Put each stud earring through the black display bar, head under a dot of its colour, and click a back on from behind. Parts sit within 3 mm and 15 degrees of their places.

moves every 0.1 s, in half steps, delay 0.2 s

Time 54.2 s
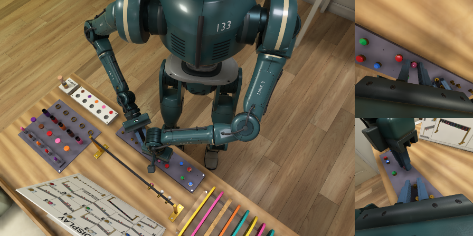C561 R461756356538548421410500456017e413690457 L476760342500600500408500539022e548685343

hold
hold
hold
hold
R500500500500500500497
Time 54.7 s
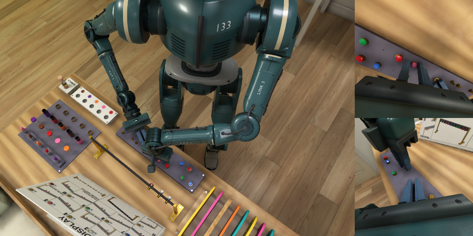C561 R461756356538548421410500456007e413690457 L476760342500600500408500539017e548685343

L500490500
L500474500
L501462498495498506500
L501458496483496517500
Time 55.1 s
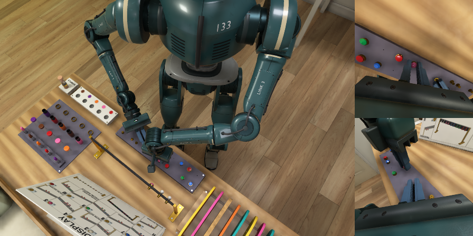C561 R461756356538548421410500456006e413690457 L476759343500600500408500539015e548685343

R500494500 L500458490472492531500
R500484500 L500456484465490539500
R499462494510502498500 L498454477462490543500
R499440486528508494500e405440424 L496456473460490545500
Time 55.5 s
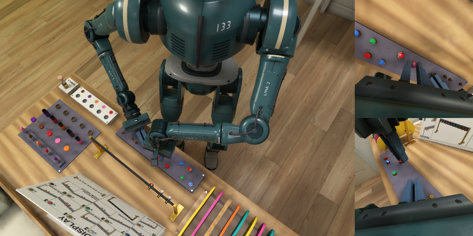C561 R461756356538548421410500456006e413690457 L476751341487598488407493537015e556683339

R499430476542512493508e394426387 L496462471463490542500
R497434472548512493500e416430382 L494468469467490537500
R495438468548514493500 L493472471469492534500
R496442461549516491500 L493476471469492534500
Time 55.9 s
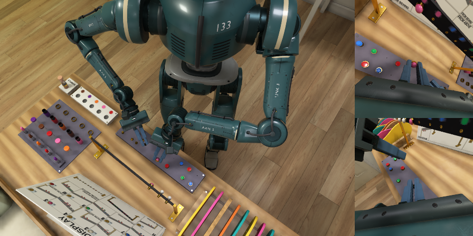C561 R461745353536560429408510462006e397680444 L475742336460583461410473534015e569685339

R497444451549516488500 L492476465466490534500
R497444441548516485500 L491478461465490536500
R500444428551520482500 L486480457463490542500
R502446419555522481500 L483482458460490545500
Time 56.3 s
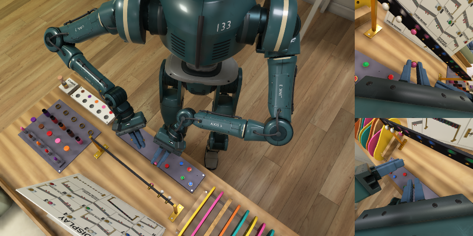C561 R460730343534581452406529482006e389673420 L473735329444555439418457537015e576692344

R500452412555522478500 L484488463459488544500e484538541
R501462408552522475500 L484492472463490539500e469532534
R501478405550522474500 L486496483472494531500e468522526
R502496413549520473500 L490498490482496519500
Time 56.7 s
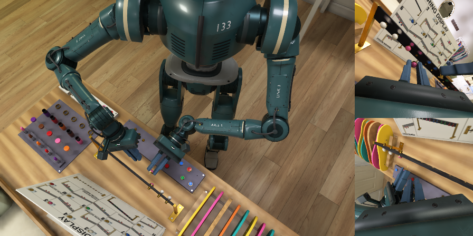C561 R459721328541588476410544508006e394678402 L470733321438521425429445544015e575698351

R502520432547520471500 L497498495491498508500
R501536452541518472500
R500540474531514479500
R499532492519508487500
